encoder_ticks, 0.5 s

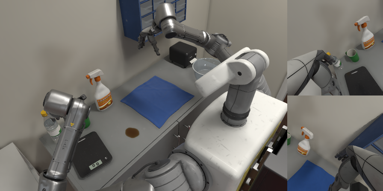R joints 64 57 -29 121 63 -107 61, 630 -240 349, 0 0 -100, 100 0 0, 104, tips 9 -10 133, 25 112 135, 7 113 135, -11 113 131. L joints 44 54 -18 128 52 -106 53, 606 290 255, 0 0 -100, -100 0 0, 104, tips 9 10 133, 25 -112 135, 7 -113 135, -11 -113 131. Torso joints 680. Camera -75 425 917, 56 -48 -67, -70 -71 -8
2781,2695,1722,3427,2764,834,2738,104,9,-10,133,25,112,135,7,113,135,-11,113,131,2547,2659,1843,3506,2638,841,2650,104,9,10,133,25,-112,135,7,-113,135,-11,-113,131,680

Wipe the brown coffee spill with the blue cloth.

2712,2760,1618,3480,2712,969,2784,90,11,-2,134,25,104,136,7,103,135,-11,105,131,2548,2659,1843,3504,2639,840,2649,104,9,10,133,25,-112,135,7,-113,135,-11,-113,131,679
